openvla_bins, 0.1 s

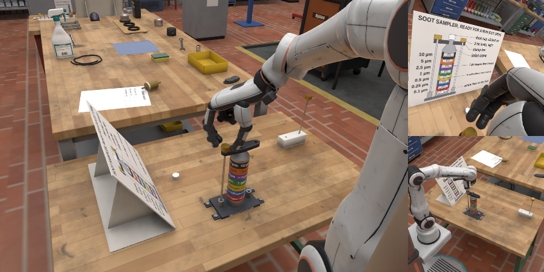R 61 16 825, -2 83 56, -89 -27 36, 34, tips 21 39 177, 33 94 178, 9 94 178, -14 57 94, -30 55 84. Base. Camera 725, 3 -84 -55

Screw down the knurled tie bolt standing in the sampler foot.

128 129 129 128 116 120 63 128 128 128 128 128 128 128 128 128 128 128 128 128 128 128 128 128 128
